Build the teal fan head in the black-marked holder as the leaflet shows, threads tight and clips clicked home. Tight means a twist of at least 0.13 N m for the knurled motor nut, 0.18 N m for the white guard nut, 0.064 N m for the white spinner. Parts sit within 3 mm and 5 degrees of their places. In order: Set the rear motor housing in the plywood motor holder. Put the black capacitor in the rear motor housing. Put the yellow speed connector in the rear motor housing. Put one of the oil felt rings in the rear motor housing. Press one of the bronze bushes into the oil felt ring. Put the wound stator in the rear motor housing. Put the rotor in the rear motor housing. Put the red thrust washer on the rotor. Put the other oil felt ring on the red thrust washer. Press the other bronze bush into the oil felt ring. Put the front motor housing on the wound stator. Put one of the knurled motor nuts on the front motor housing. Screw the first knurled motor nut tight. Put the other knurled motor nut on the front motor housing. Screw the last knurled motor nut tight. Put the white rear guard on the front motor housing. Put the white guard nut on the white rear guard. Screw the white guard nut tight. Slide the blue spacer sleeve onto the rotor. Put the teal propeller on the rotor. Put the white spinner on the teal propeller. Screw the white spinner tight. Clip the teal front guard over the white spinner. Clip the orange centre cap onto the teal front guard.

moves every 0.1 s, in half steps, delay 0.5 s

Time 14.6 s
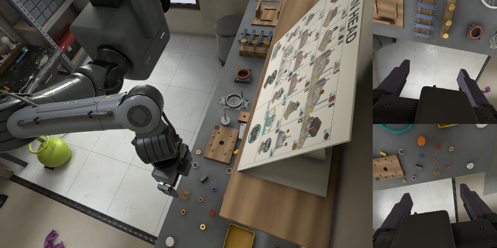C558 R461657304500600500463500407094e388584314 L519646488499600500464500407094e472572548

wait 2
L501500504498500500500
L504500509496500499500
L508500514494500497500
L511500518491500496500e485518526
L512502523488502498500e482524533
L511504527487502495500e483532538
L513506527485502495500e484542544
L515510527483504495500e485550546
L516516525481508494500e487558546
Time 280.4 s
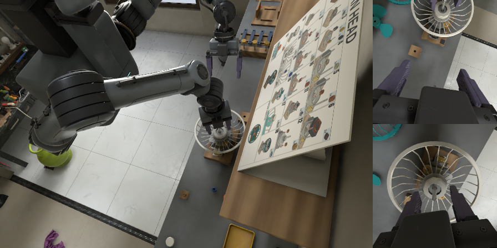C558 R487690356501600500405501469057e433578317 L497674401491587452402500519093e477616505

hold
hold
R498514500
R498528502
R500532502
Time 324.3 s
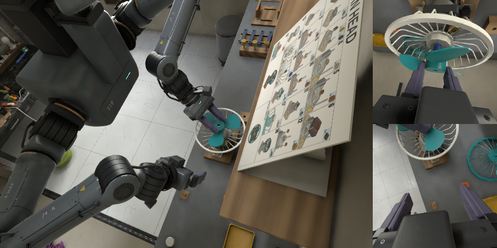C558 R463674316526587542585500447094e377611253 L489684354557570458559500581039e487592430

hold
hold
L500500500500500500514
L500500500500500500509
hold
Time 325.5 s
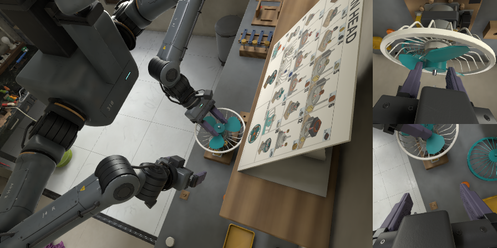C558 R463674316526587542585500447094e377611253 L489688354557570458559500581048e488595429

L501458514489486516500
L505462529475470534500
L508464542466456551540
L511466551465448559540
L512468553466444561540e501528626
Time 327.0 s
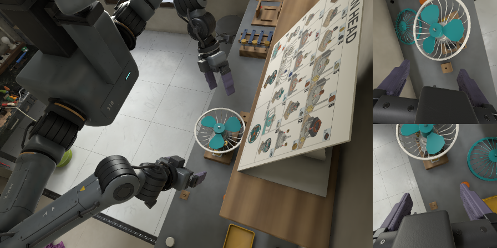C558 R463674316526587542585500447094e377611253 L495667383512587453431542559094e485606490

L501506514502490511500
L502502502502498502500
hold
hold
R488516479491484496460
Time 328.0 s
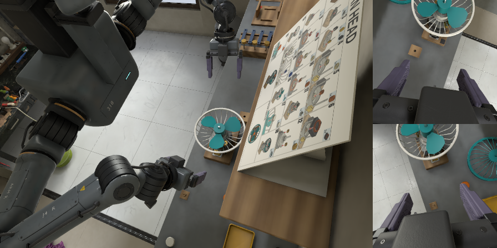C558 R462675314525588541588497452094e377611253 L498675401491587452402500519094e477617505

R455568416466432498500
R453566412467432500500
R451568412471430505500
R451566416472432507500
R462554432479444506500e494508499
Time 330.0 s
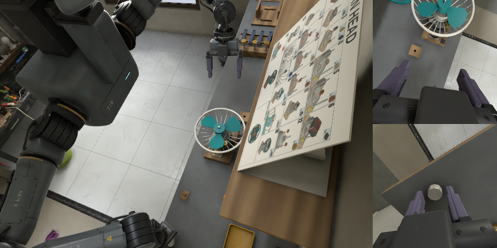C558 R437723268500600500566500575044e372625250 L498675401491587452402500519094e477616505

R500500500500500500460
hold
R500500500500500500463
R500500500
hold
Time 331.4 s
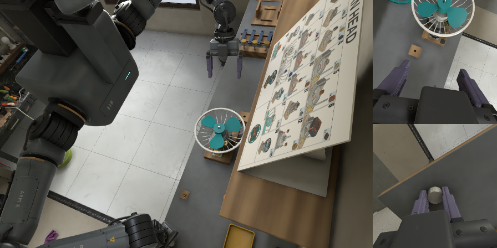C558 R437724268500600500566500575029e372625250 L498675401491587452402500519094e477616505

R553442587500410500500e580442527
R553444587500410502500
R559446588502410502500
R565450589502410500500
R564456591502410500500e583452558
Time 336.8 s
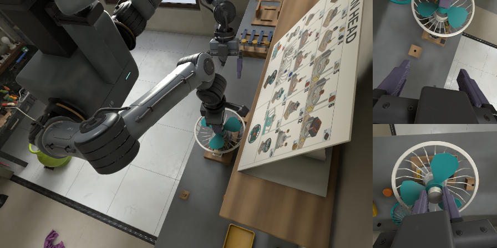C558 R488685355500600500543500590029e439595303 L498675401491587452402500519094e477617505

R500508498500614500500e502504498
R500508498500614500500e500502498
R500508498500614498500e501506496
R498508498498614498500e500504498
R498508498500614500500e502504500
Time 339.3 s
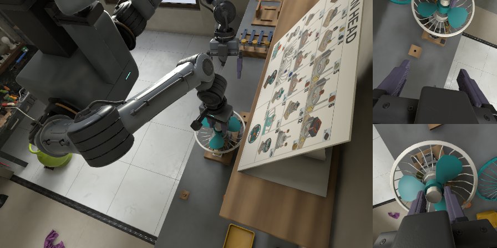C558 R488686355500600500594500467038e437588307 L498675401491587452402500519094e477616505

R500500500500388500500e487474528
R500498500500388500500
R500500500500388500500
R500500500500388500500e494488513
R500500500500388500500e498498502
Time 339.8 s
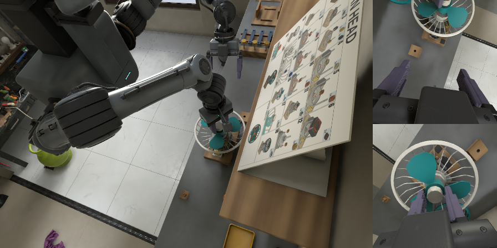C558 R488686355501600500573499569038e434581312 L498675401491587452402500519094e477616505

R500500500500388500500e498498502
R500500500500388500500e500498500
R500500500500386500500e501502496
R500500498500386500500e500500498
R500500500500388500500e500498502
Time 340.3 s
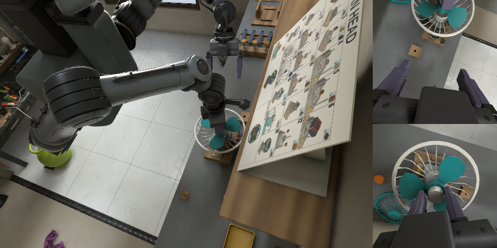C558 R488686355500600500473500596038e431576318 L498675401491587452402500519094e477617505

R500500500500388500500e500502498
R500500500500388500500
R500500500500396500462e500498502
R500500500500436500500
R500500500500478500500 L500500500
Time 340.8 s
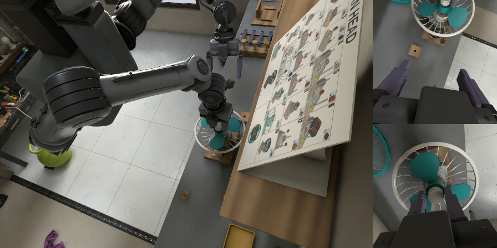C558 R488685355500600500402500520038e431576318 L498674401491587452402500519094e477616505

hold
R500500500
hold
hold
R500504500
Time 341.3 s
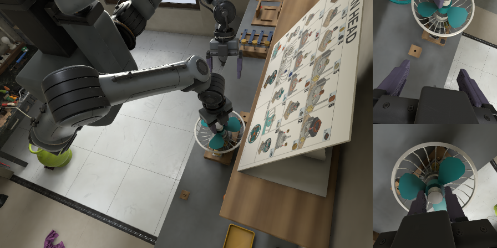C558 R488686355500600500419500442029e431576318 L498675401491587452402500519094e477616505

R500506500500508500500
R500506500500548500500
R500506500500592500500
R500508500500610500500
R500508500500614500500
R500508500500614500500
R500508500500614498500
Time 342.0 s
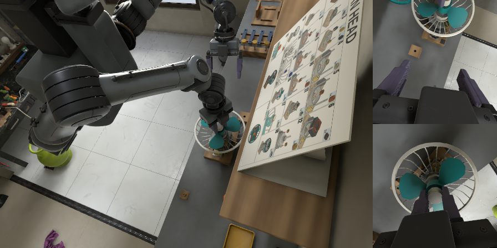C558 R488686355500600500411500455029e432577317 L498675401491587452402500519094e477616505

R502508500500614498500
R502508500500614500500e512528482
R502508498500616500500
R502508498500616500500
R500508498500614500500
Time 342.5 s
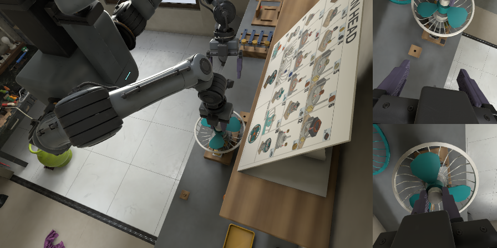C558 R488686355500600500418500557029e435584309 L497675401491587452402500519094e477616505

R500508498500614500500
R500508498500614500500e509526485
R500506498500614500500e503506496
R500506498500616500500e503506496
R501508496500616500500e502506498
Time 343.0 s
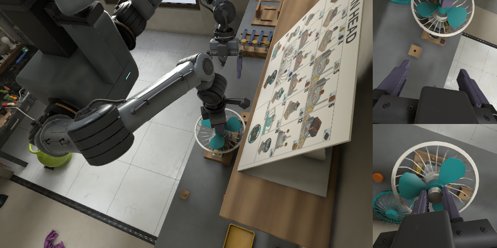C558 R488686355500600501513500599029e438592304 L497675401491587452402500519094e477617505

R501508496500614500500e501506496
R501508496498614500500e500504498
R501508496498614500500e502506498
R500508498500614500500e500502498
R500508498500616498500e501504496
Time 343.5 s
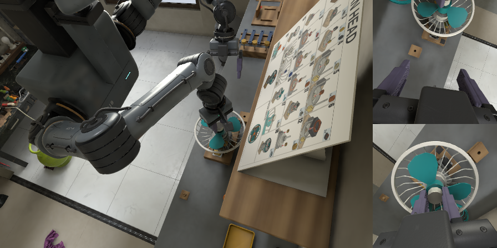C558 R488686355500600500594500535029e439595303 L498675401491587452402500519094e477617505

R498508498498614500500e500502498
R500508498498614500500e502504500
R500506498498606500500e505512495
R500504498500566500500
R500502498500524500514
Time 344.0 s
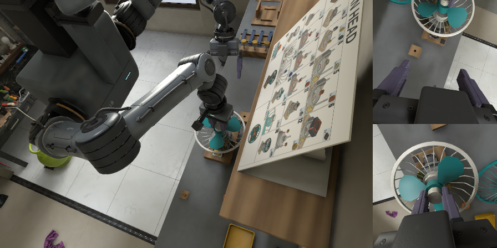C558 R488686355500600500574500433029e439595303 L498674401491587452402500519094e477617505

R500500500500506500509
hold
hold
hold
hold
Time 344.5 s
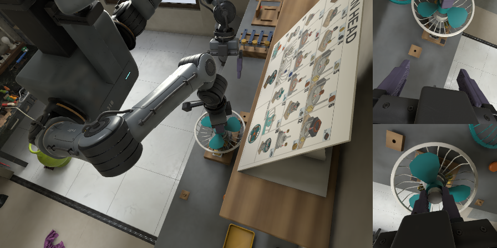C558 R488686355500600500511500401029e440597302 L498675401491587452402500519094e477616505

R500500500500492500500
R498500500500450500500
R498500500500408500500e492476511
R500500500500392500500
R502500498500388500500
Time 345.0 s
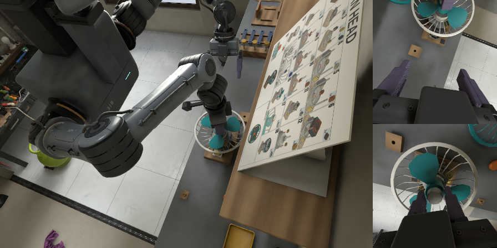C558 R488686355500600500510500400038e440597302 L497675401491587452402500519094e477616505

R500500498500386500500e489472516
R500500500500388498500
R500500500500388498500
R500500500500388500500e488472522
R500500500500388500500
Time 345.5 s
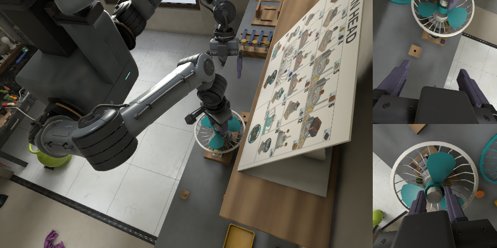C558 R488686355500600500579500438038e438592305 L498675401491587452402500519094e477616505

R500500500500388500500
R500500500500388500500e487472524
R500498500500386500500
R498498500500388500500
R500500500500388498500
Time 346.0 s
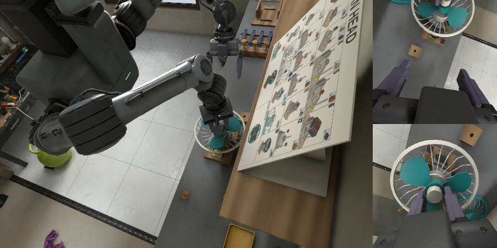C558 R488686355500600500591500541038e435584310 L497675401491587452402500519094e477617505

R500500500500388500500e491486515
R500500500500388500500e497496506
R500500500500388500500e500498502
R500500500500388500500e500498500
R500500500500388500500e500502498
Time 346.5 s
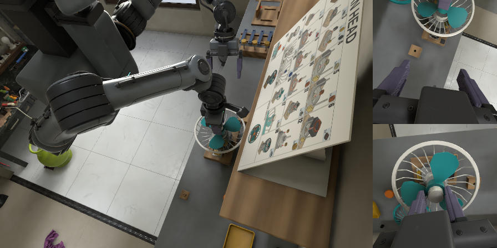C558 R488686355500600500505500600038e432577317 L497675401491587452402500519094e477617505

R500500500500386500500e500502498
R500500500500386500500e500500502
R502500500500388500500e500498502
R500500500500388500500e499498504
R500500500500396500462e500500500
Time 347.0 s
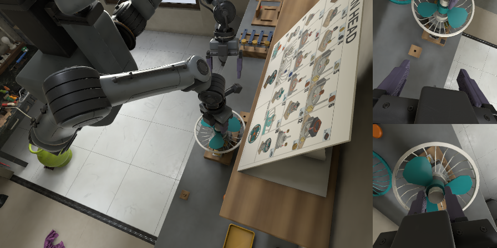C558 R488686355500600500414500551038e431576317 L498675401491587452402500519094e477617505

R500500500500436500500
R500500500500478500500
R500500500
hold
hold
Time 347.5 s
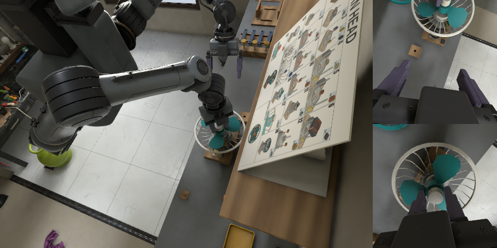C558 R488686355500600500414500450038e431576318 L498675401491587452402500519094e477617505

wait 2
R500504500
R500506500500508500500
R500508500500548500500
R500508500500592500500
R500508500500610500500
R500508500500614500500
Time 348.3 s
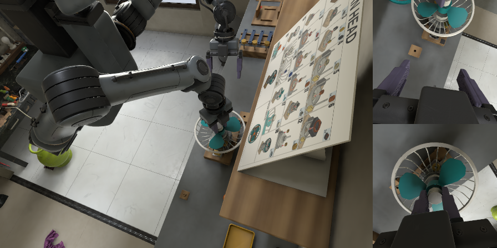C558 R488686355500600500419500441028e431576318 L497675401491587452402500519094e477617505

R500508502500614498500
R500508500500614498500
R500508500500614498500
R500508500500614500500
R502508500500614500500e513528484
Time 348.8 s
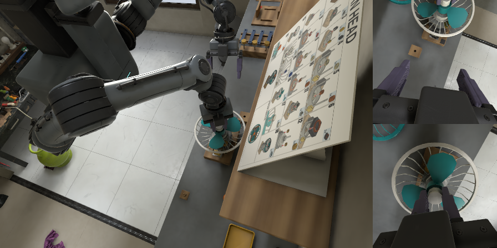C558 R488686355499600500400499506028e434581312 L498675401491587452402500519094e477617505

R502508500500614500500e512526488
R502508498500616500500e511530484
R502508498500614500500e511532484
R502508498500614498500e511530486
R502508498500616498500e505514493
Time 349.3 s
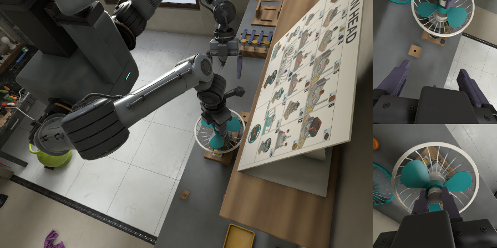C558 R488686355500600501459499591028e437589306 L497675401491587452402500519094e477617505

R503508496500616500500e505510497
R501508496500614500500e502504498
R501508496500614500500e501506496
R501508496500614500500e500502498
R501508496498614500500e502506498
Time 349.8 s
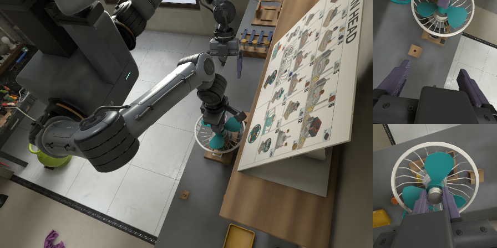C558 R488686356500600500562500578028e439595303 L497675401491587452402500519094e477617505

R501508496498614500500e500502500
R501508496500616500500e501504496
R499508496498616500500e500500498
R499508496498614500500e501506496
R499506496500606500500e503516492
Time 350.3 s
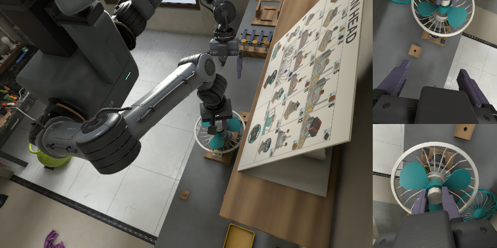C558 R488686356500600500598500481028e440595303 L498674401491587452402500519094e477616505

R500504498498566500500
R500502498498524500515
R500502498500504500510
hold
hold
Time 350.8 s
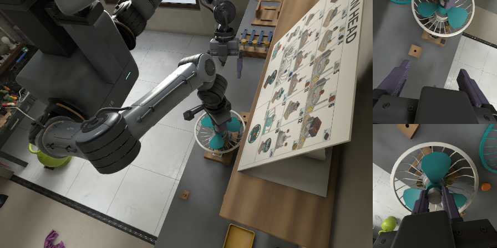C558 R488686355500600500529500404028e440596302 L498675401491587452402500519094e477617505

R500498500500492498500
R500492502500452498500
R500486502500410500500
R500488500498392500500e489466516
R500494500500388500500e488464518
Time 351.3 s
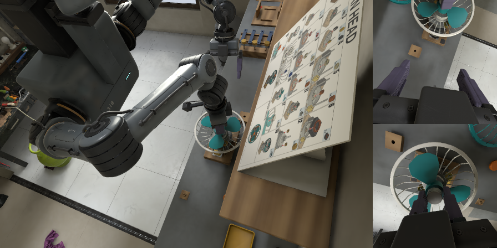C558 R488686355499600500511500401043e440597302 L497675401491587452402500519094e477617505

R500494500500388500500
R500494500500388500500
R500494500500386500500e486470520
R500494500500386500472
R500496500500388500500
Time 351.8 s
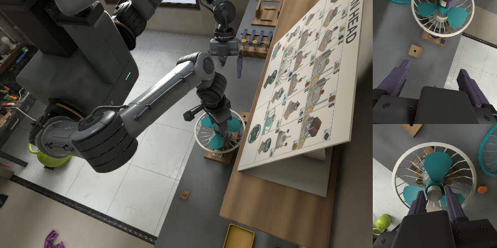C558 R488684355500600500571499430038e438590305 L498674401491587452402500519094e477616505

R500500500500388500500e488474522
R500500500500388500500
R500500500500388500500
R500500500500388500500e485474526
R500500500500388498500
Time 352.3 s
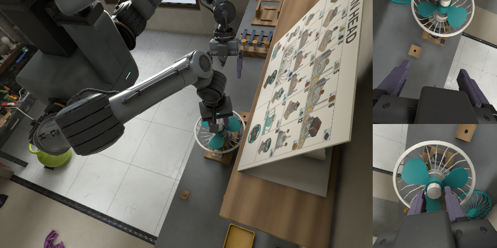C558 R488682355500600500595500531038e434583310 L497675401491587452402500519094e477617505

R498500500500388500500
R498500500500388500500e494490511
R500500500500388500500e500500498
R500500500500388500500e501504494
R500500500500388500500e498500500
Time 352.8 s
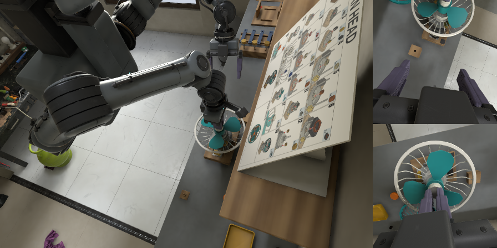C558 R488683355500600500516500599010e430576317 L498675401491587452402500519094e477617505

R500500500500386500500e500500500
R500500500500386500500e500498502
R500500500500388500500e499496506
R500500500500388502500e500500502
R500502500500396502500
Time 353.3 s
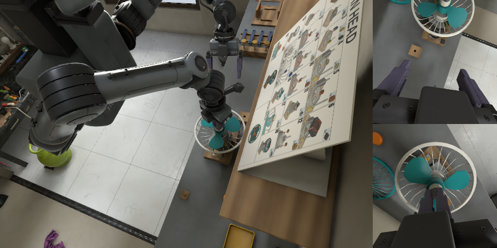C558 R488683355500600500420500560010e430574318 L498675401491587452402500519094e477617505

R500508500500436500500
R500510500500486500500e507508495
R500510500500546500500e518528467
R500512500500592500500
R498514500500610500500
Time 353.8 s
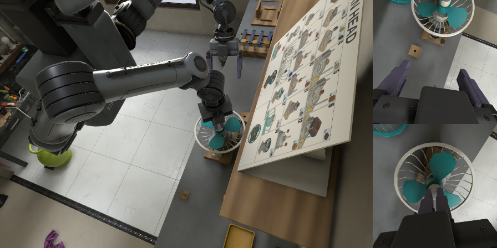C558 R488683355499600500409499458010e429574320 L497675401491587452402500519094e477617505

R498518500500614500500
R498520498500616500500
R500522498500616498500
R500524498498616498500
R500526498500616500500e519536483
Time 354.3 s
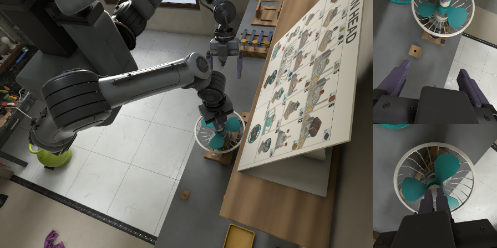C558 R488683355499600500401499484011e433579314 L498674401491587452402500519094e477617505

R500526498500614500500
R500526498498614498500
R500526498498616498500e515532486
R500526498500616498500e512528488
R501526496500616498500e513534486
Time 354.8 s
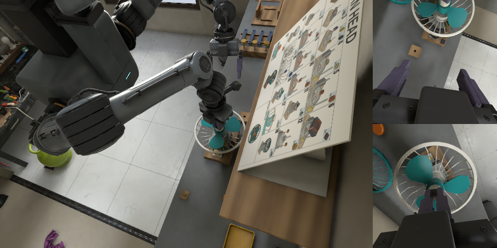C558 R488684355500600500440499580011e436586307 L498675401491587452402500519094e477617505

R501526496498616500500e515538486
R501526496498616500500e509522494
R501526496500616498500e505516493
R501526496498616498500e505510497
R499526496498616500500e507514497
